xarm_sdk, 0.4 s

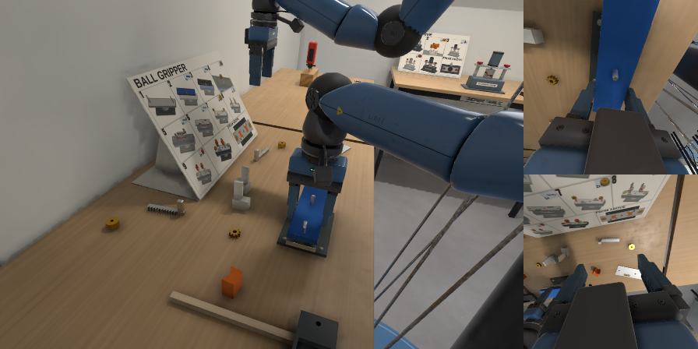R 530 -319 236, 0 0 -100, 0 -100 0, 94. L 318 8 73, 0 5 -100, -100 1 0, 56. Base. Camera 292 459 426, 23 -82 -52, -95 -30 6
right.set_servo_cartesian([529.9, -319.0, 236.3, -180.0, 0.0, 0.0])
right.set_gripper_position(850)
left.set_servo_cartesian([318.5, 7.5, 72.6, 179.8, 2.7, -90.7])
left.set_gripper_position(502)
base.move(0.0, 0.0, 0.0)

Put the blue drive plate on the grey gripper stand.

right.set_servo_cartesian([529.8, -318.8, 236.4, -180.0, 0.0, 0.0])
left.set_servo_cartesian([318.7, 7.5, 66.2, 179.8, 2.6, -90.7])
left.set_gripper_position(414)
base.move(0.1, 0.0, 0.0)
